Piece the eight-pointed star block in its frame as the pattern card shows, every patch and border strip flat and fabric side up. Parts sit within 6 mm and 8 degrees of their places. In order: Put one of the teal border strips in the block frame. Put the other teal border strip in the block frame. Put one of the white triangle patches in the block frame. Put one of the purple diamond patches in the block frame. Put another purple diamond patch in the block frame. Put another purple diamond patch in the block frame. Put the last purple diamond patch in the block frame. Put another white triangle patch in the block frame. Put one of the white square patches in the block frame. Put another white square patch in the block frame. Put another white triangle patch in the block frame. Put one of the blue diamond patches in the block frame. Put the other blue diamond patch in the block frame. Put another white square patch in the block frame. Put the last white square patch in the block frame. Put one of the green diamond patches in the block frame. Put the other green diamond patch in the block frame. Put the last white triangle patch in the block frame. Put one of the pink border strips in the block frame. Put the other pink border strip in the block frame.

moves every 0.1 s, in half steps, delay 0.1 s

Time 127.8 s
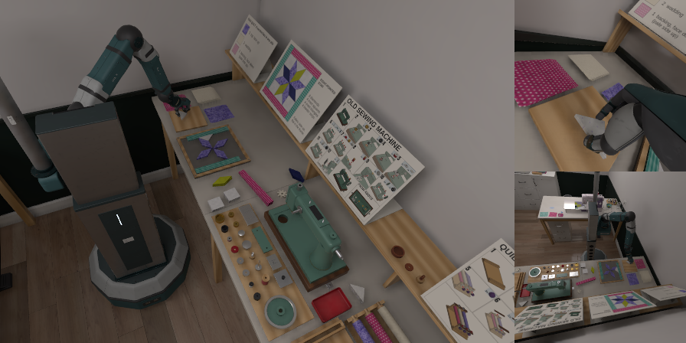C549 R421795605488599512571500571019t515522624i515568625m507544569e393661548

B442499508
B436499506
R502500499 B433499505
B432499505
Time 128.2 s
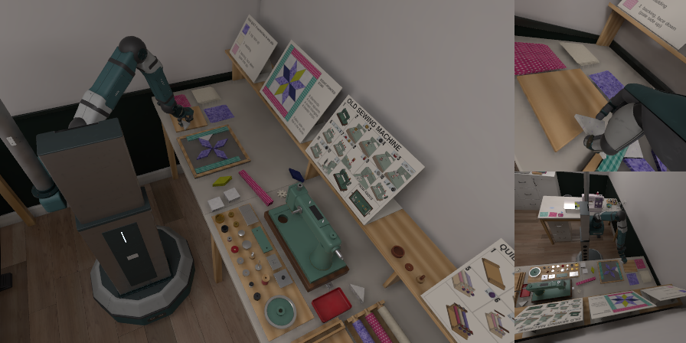C549 R429795582487598512569500572019t515522624i515568625m507544569e402661526

B433499505
B435500504
B441500503
B448500503
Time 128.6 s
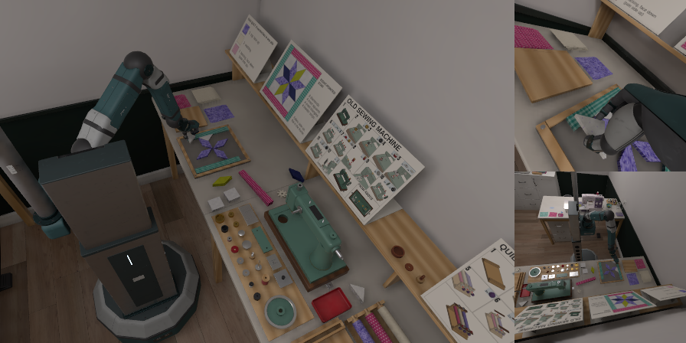C549 R439795559487598512569500573019t515522624i515568625m507544569e413661502

B458500504
B468500503
B480500502
hold
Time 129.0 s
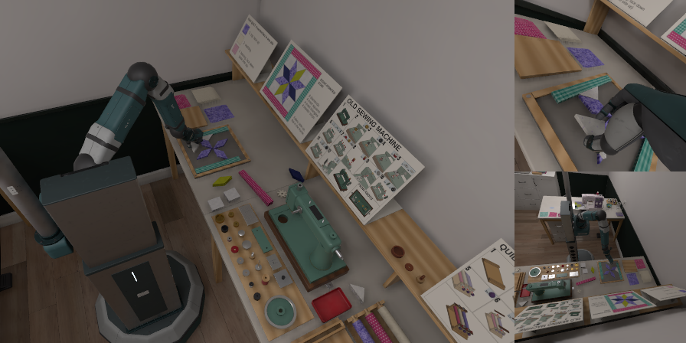C549 R444795546487598512568500574019t515522624i515568625m507544569e418661489

hold
hold
hold
hold
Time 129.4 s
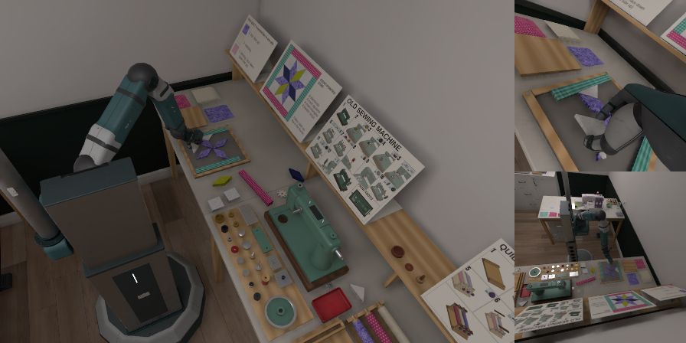C549 R444795546487598511568500574019t515522624i515568625m507544569e418661489

hold
R500502500
R500508500
R500516500
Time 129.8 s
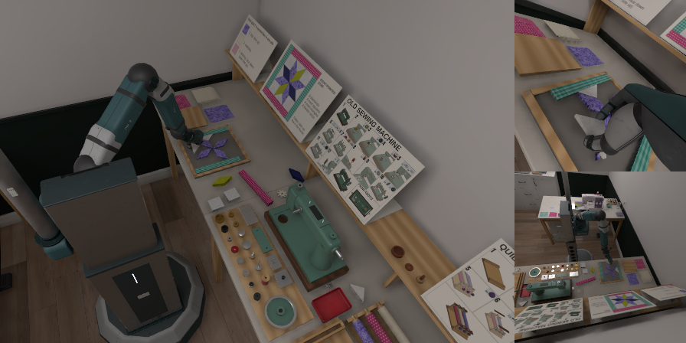C549 R444795546487598511568500573019t515522624i515568625m507544569e418662489

R500528500
R499534498
R499530498
R499520498
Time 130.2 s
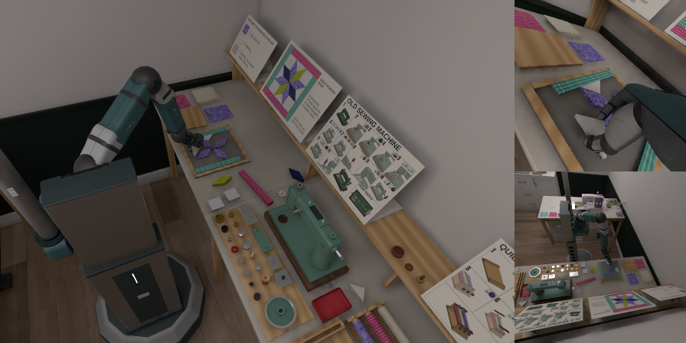C549 R444802546487598511568501573019t515522624i515568625m507544569e420667492

R500512500
hold
R500504500
R500506500500500500500
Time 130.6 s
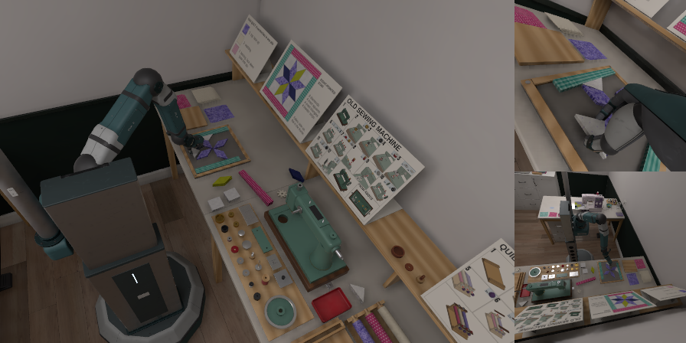C549 R444803546487598512568500573019t515522624i515568625m507544569e420668493

R502508499
R502506499
R500504500
R500502500
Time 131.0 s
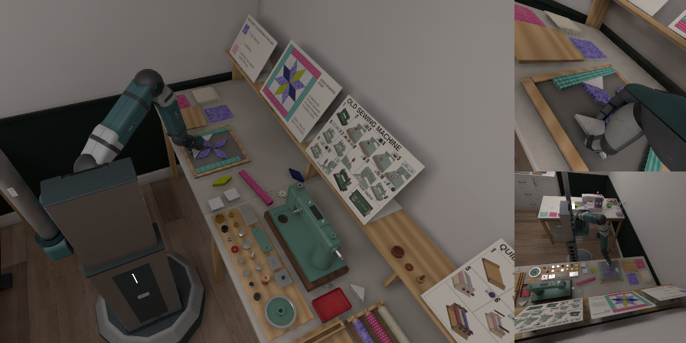C549 R444805546487598511568500573019t515522624i515568625m507544569e420669493

hold
hold
Rt500502500i500498500
Rt501500500i500499500
Rt500498500i500502500
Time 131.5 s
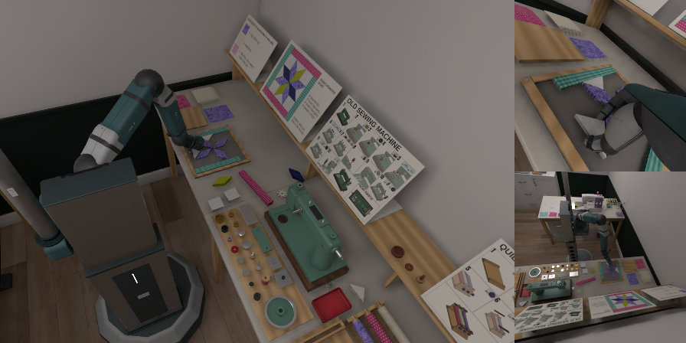C549 R444805546487598511568500573020t515521624i515569626m507544569e421670493

Rt500496500i500504500
hold
Rt500499500i500504500m500500501
Rt500501500m500500502
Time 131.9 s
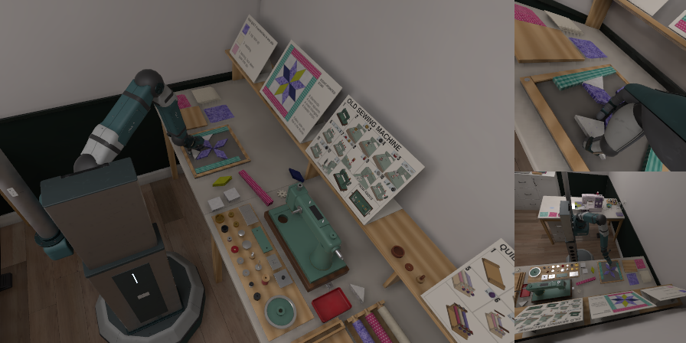C549 R444805546487598511568500573025t515518624i515573626m506544569e420670493

Rm500500504
hold
Rm500500503
hold
hold
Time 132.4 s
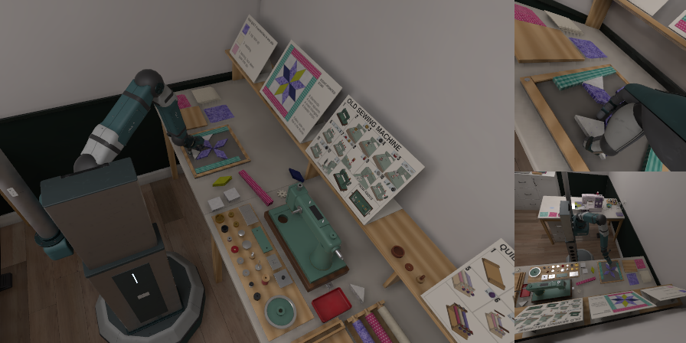C549 R444805546487598511568500573025t515519624i515574626m507543574e420670493

R500486500
R501468497
R510452487499502498500
R521448473t500495500i500505500
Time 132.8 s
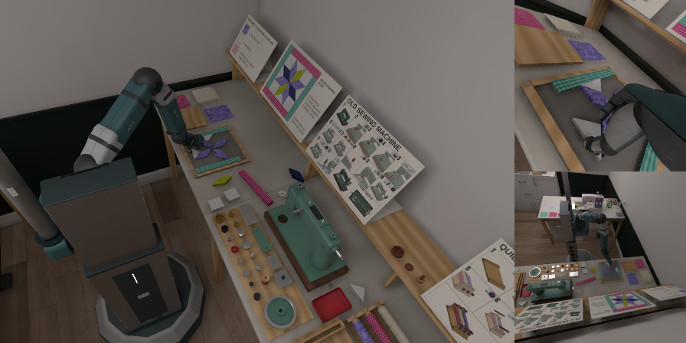C549 R445799545488599511568500573025t515519624i515574626m507543574e420665490

R534464454497504497500t500486500i500514500
R547486438496506495500
R554500430495508493500
R559500430495508493500
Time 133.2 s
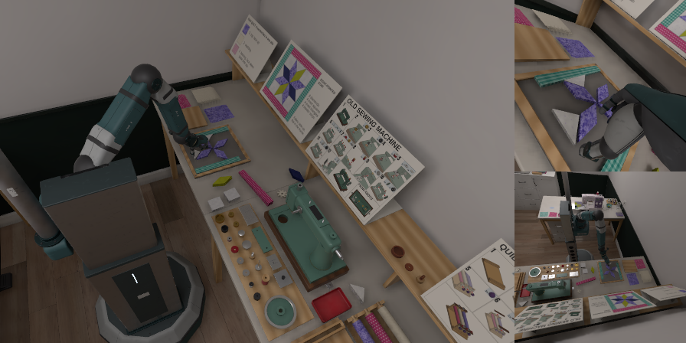C549 R454794534492599509571499570044t515506624i515588626m506544574e424659484

R555500427493508494500
R553500426493510494500
R553500426495510493500
R555498427495510493500
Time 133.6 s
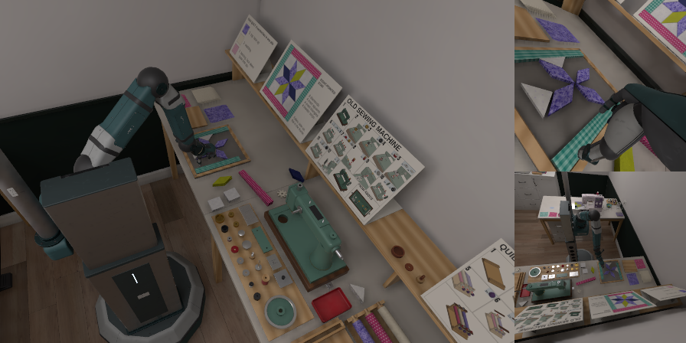C549 R465794519496600506576499565046t515505624i515588626m506544574e430658477

R559498426493510494500
R561496425491510495500
R561496425491510495500
R559498426493510494500
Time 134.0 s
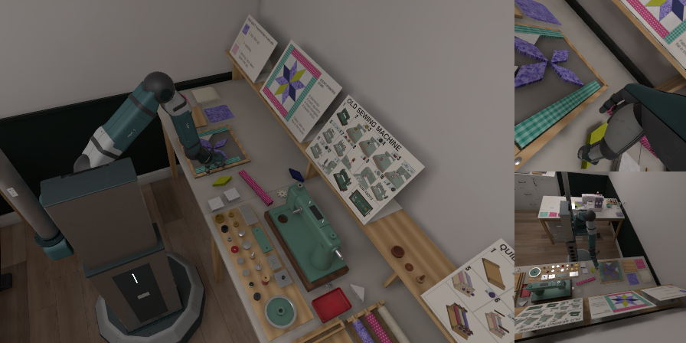C549 R476794504500600501580499560046t515505624i515588626m506544574e436657468

R557500427493510494500
R556500425492510497500
R556502425492510497500
R554506430494510496500
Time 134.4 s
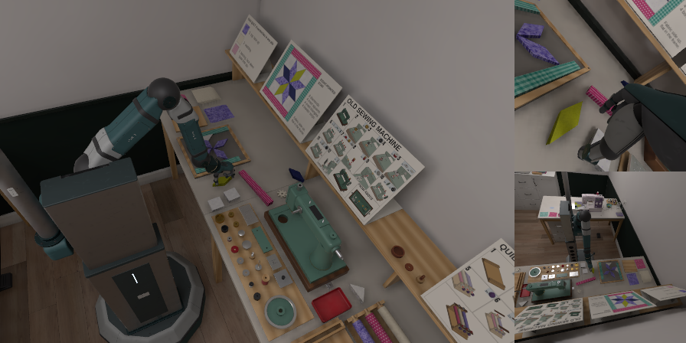C549 R488794489503600496584500554046t515505624i515588626m506544574e442657460

R540528447495506498500
R527550468497504497500
R515552485
R503540492
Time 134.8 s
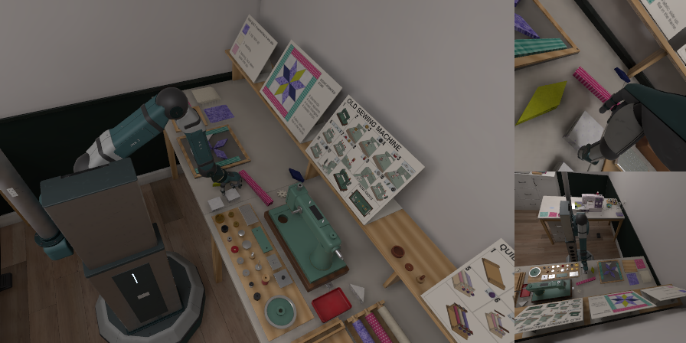C549 R494802482504600494586500551046t515505624i515588626m506544574e449664458

R498520496
hold
R502500499
hold
R500500500
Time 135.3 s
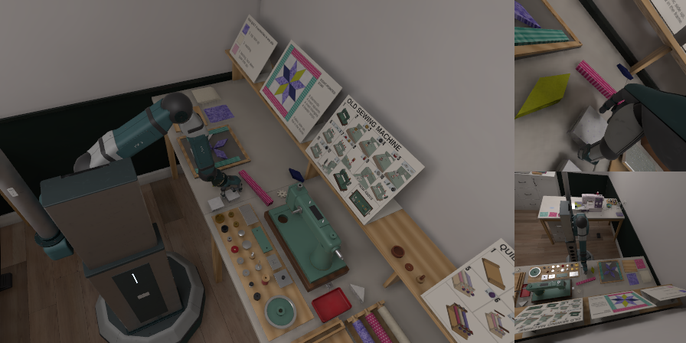C549 R494805481504600494586500551046t515505624i515588626m506544574e450666458

hold
R498502501t500505500i500496500
hold
Rt500505500
Rt500504500i500496500
Rt500504500i500496500
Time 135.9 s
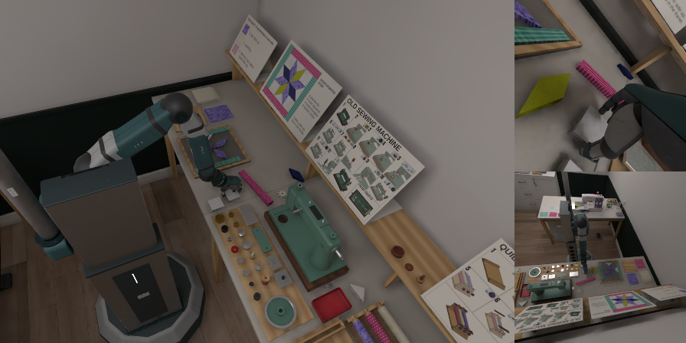C549 R494805481504600494586500551039t515510624i515584626m506544574e450667458

Rt500504500i500496500
Rt500501500i500498500
Rt500502500i500497500m500500498
Rt500503500i500496500m500500497
Rt500504500m500500497
Rm500500497
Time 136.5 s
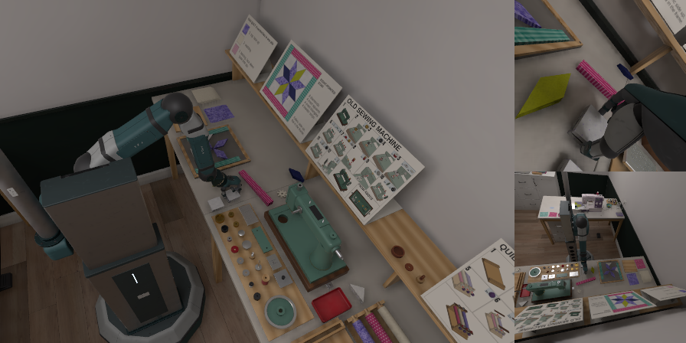C549 R494805481504600494586500551036t515511624i515582626m507544571e450667458

Rm500500497
hold
hold
R500496500
R500494500
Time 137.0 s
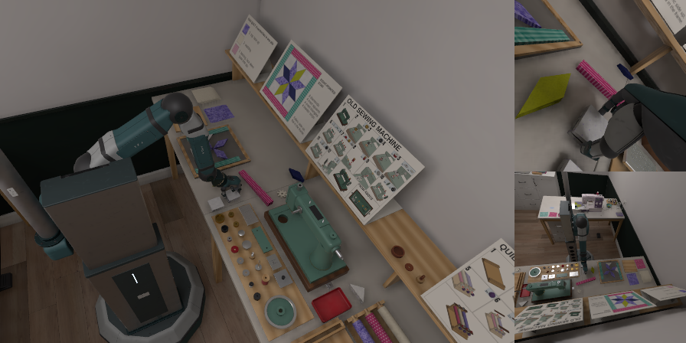C549 R494805481504600494586500551036t515511625i515582626m507544569e450666458

R500492500
R498490501
R497482499
R498470501
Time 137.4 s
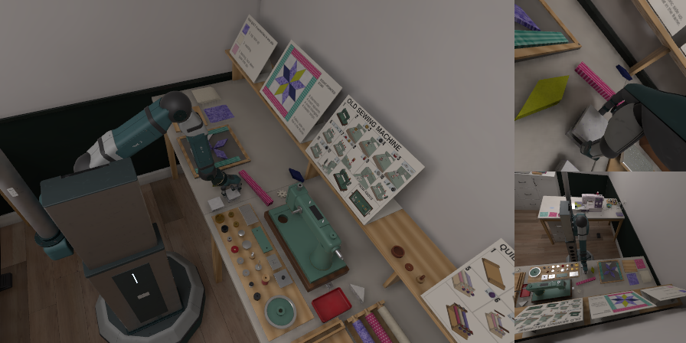C549 R494802481504600494586499551036t515511625i515582626m507544569e449664458

R501454513501500502500
R501446528503500503500
R501462552506500504500
R501482572509500505500
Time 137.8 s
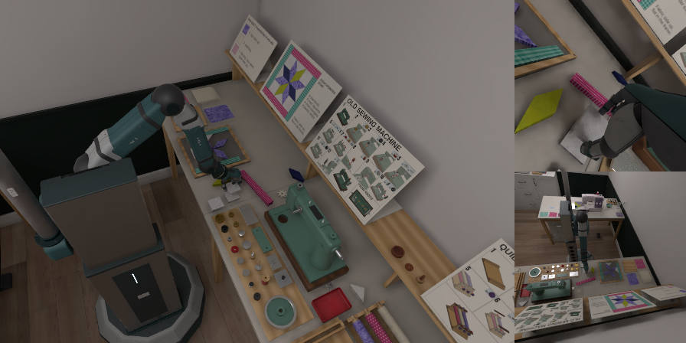C549 R494793487503600496586500551036t515511625i515582626m507544569e444657458

R502494580511500504500
R500498579511500504500
R496500580511502504500
R497500582511502506500
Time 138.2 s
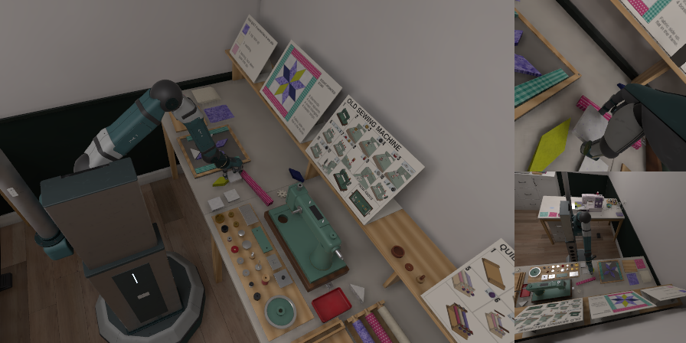C549 R494793504499600503586499550036t515511625i515582626m507544569e442660465

R497500582511502506500
R498500584511502506500
R498500584511502506500
R498502584511504506500
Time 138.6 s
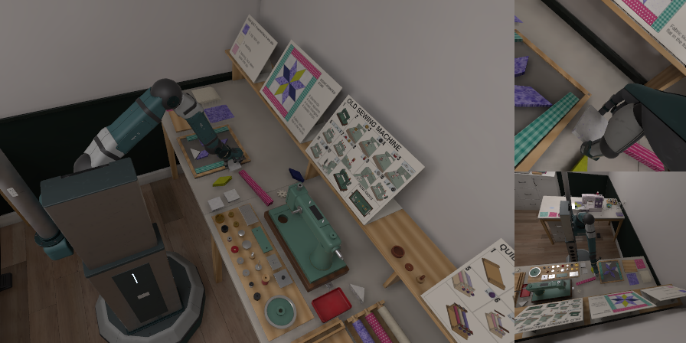C549 R494793521495599511587499549036t515511625i515582626m507544569e440664472

R498504584511504506500
R500502585511504506500
R500500583511504506500
R499504577511504506500
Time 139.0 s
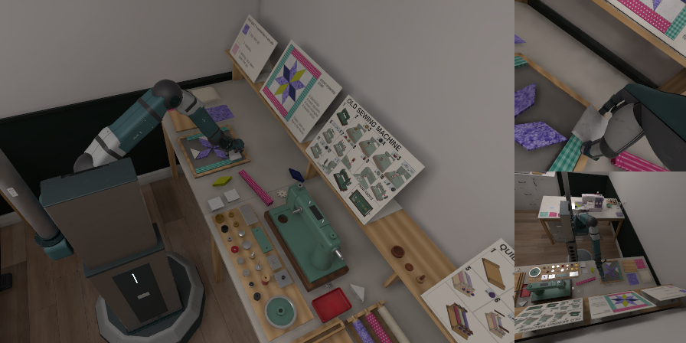C549 R494793539491598519589500546036t515511625i515582626m507544569e438670479

R501522561509504505500
R499540542
R498544521503502501500
R501534506
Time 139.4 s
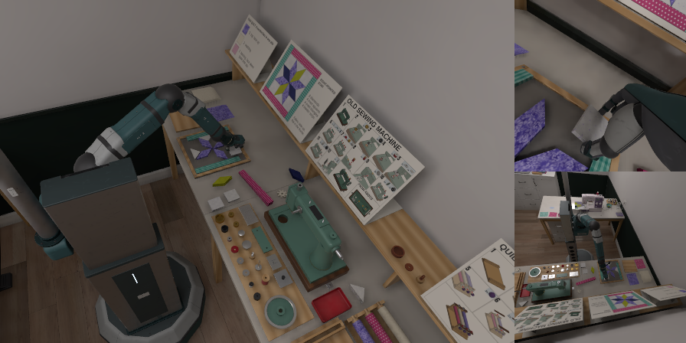C549 R494800548488597523590500544036t515511625i515582626m507544569e439678484

R500520500
R500508500
R498506501
R498506501500500500500
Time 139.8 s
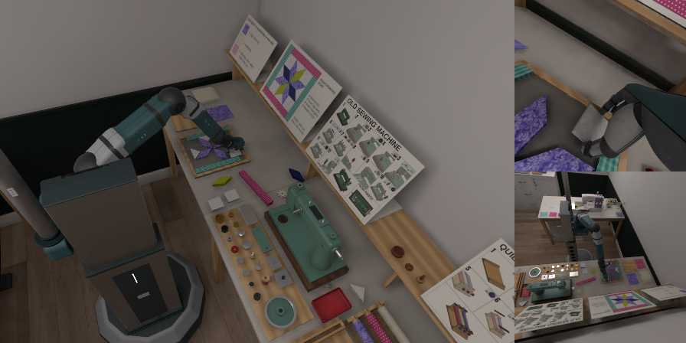C549 R494803548489597523590500544036t515511625i515582626m507544569e440681484

R497506503
R497506503
R497506503
R497506503502500499500
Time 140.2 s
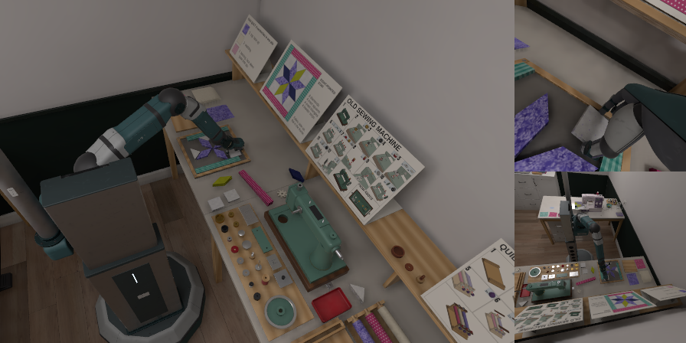C549 R493804549488597523590500544036t515511625i515582626m507544569e440682485

R499504503
R499504503
hold
hold
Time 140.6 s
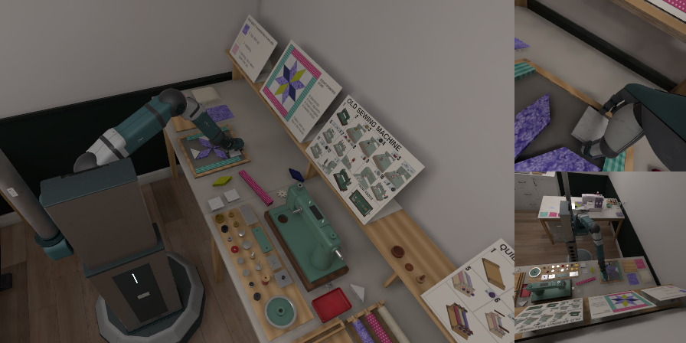C549 R493805550489596524590500544036t515511625i515582626m507544569e440683485

hold
R499500498
R500500496
R500500496
R499500494
hold
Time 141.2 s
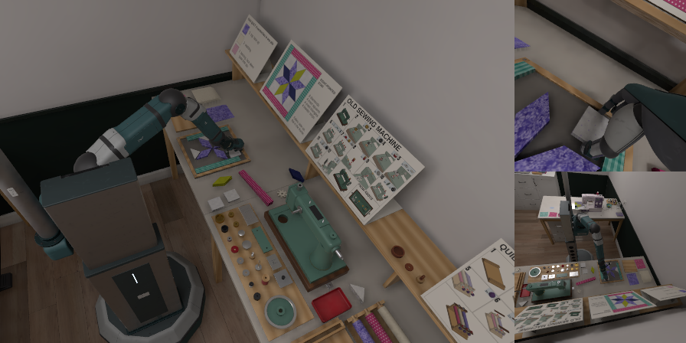C549 R493805549489596524590500544036t515511625i515582626m507544569e440682485

R500502496
hold
hold
Rt501504500i501496500
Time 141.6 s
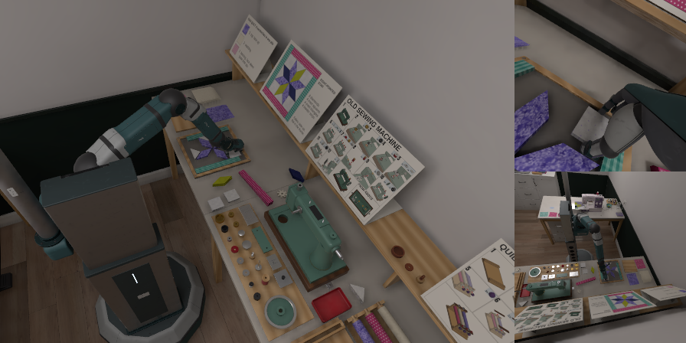C549 R493805548489597524590500544035t515512625i515581626m507544569e440682485

Rt501504500
Rt500503500
Rt500501500i500499500
Rt499499500i499501500
Rt499496500i499504500
Rt500497500
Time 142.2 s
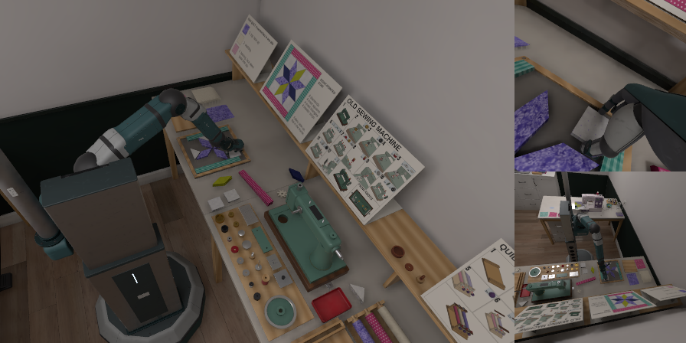C549 R493805548489597524590500544036t515511625i515582626m507544569e440682485

hold
Rm500500502
Ri501500500m500500503
Rm500500504
hold
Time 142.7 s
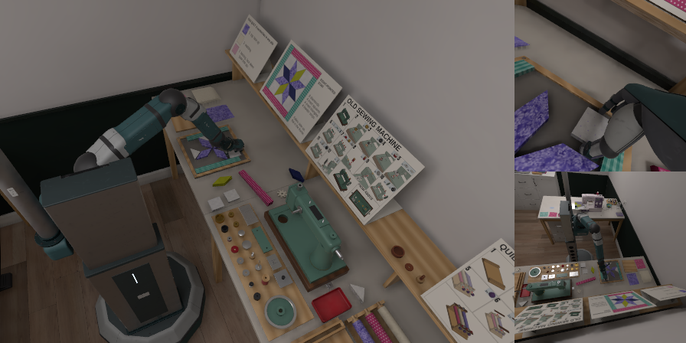C549 R493805548489597524590500544039t515509625i515584626m507544571e440682485

Rm500500502
hold
R500498500499500503500
R500498500495500504500
R503496501492500508500
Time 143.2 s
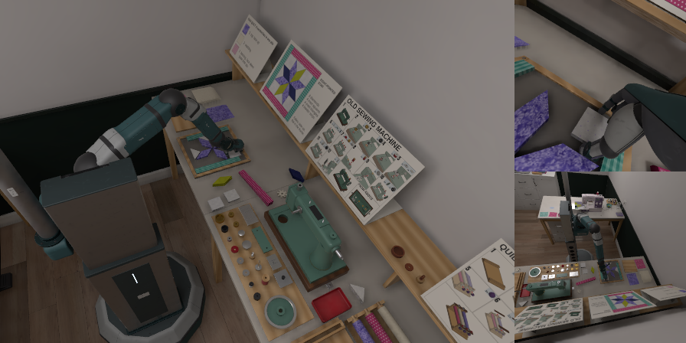C549 R493805548488597523590501544039t515509625i515584626m507543573e440682485

R503496503491500509500
R503494503491500509500m500500501
R501494502490500511500
R503494501490500511500
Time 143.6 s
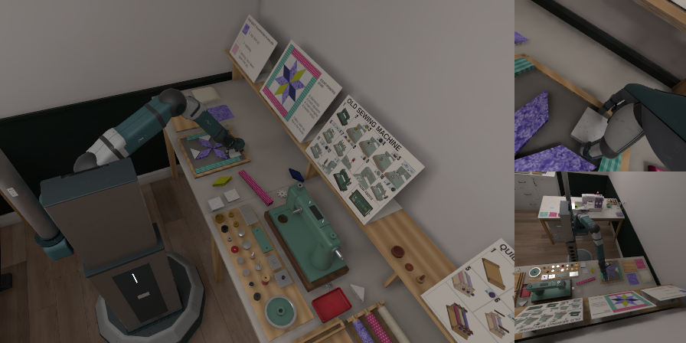C549 R493804548482597517589509544039t515509625i515584626m507543574e440682485

R503496503489500509500
R503498501492498508500
R500498500493500505500
R497498499497500503500
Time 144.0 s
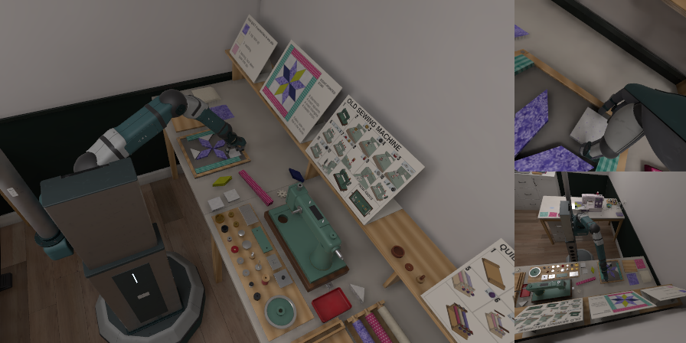C549 R494804548476596510588518543039t515509625i515584626m506543574e440683485

hold
R496500500
R493500499
R492500497
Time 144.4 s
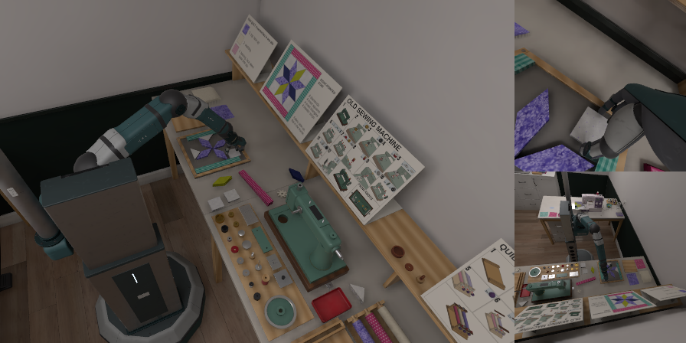C549 R493803548475596509588519543039t515509625i515584626m506543574e440683485

R493500494
R491500495
R492500497
R492500497
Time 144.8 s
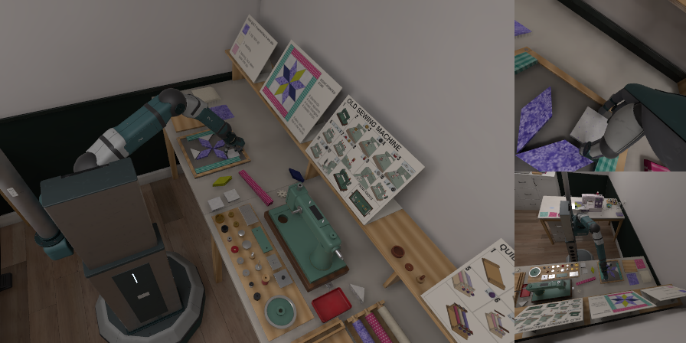C549 R491803547475596509588519543039t515509625i515584626m506543574e440682485

R492500497
R492500497
hold
R497498499
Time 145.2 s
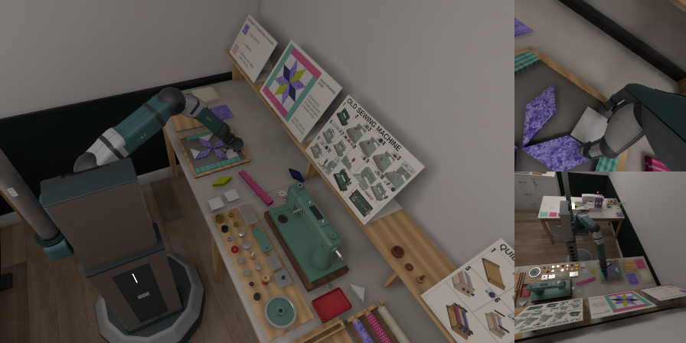C549 R490804547474596510588519543039t515509625i515584626m506543574e439681485

hold
hold
hold
R501486502
R503468501
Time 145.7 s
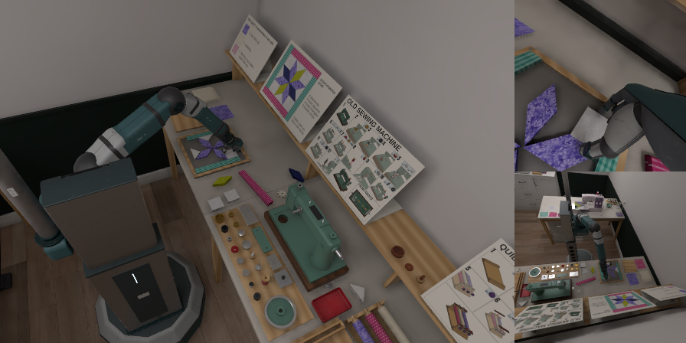C549 R490803547474596509588519543039t515509625i515584626m506543574e439680485

R502454484499500498500
R496454462500498496500t500496500i500504500
R490470439499496494500
R486486423497494493500
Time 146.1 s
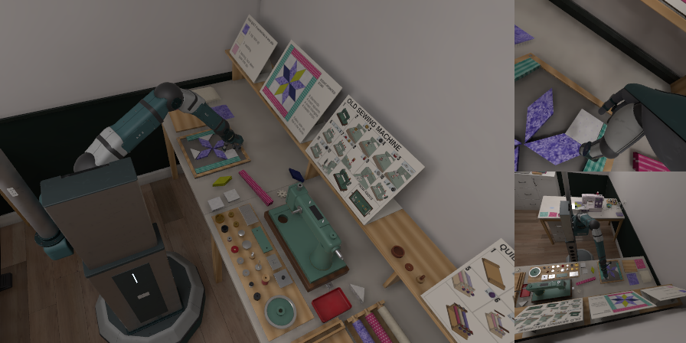C549 R489795542477597510588517544042t515507625i515586626m506543574e437670480

R484498415496494491500
R484500413496494491500
R485500412496496491500
R486500414496496491500
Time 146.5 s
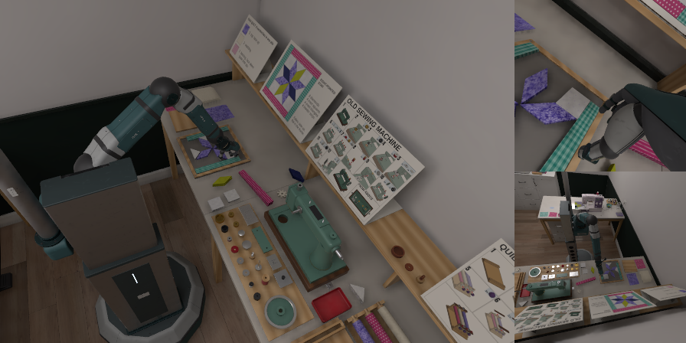C549 R486794524483598507587512547045t515506625i515588626m506543574e438663474

R487502412494496492500
R487500412494498492500
R487500412494498492500
R486500410494498492500
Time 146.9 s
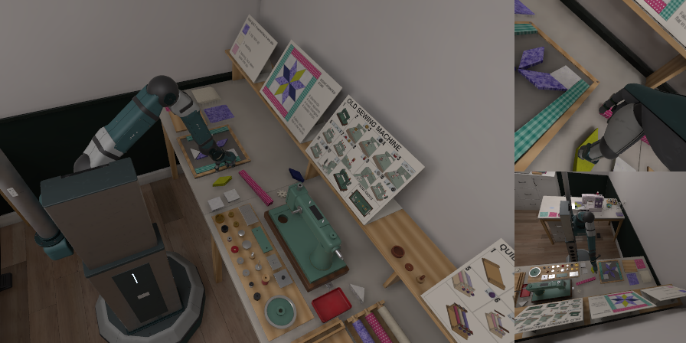C549 R484794506489599503587508548045t515506625i515588626m506543574e439658467

R487500412493500490500
R487500412493500490500
R485500412494502492500
R484500413494502492500
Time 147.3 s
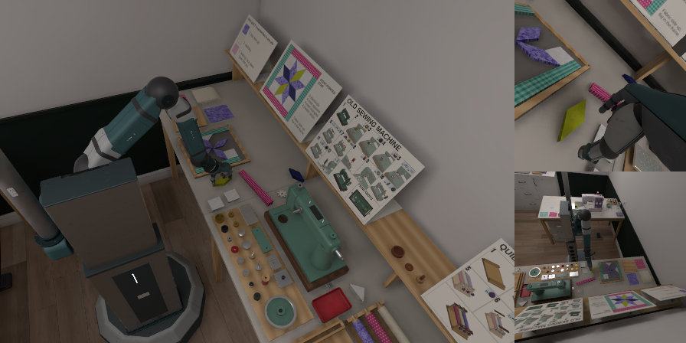C549 R481794488497600499587503549045t515506625i515588626m506543574e440655459

R483504411492504492500
R484510415492504492500
R489532435493504494500
R494554461496502495500
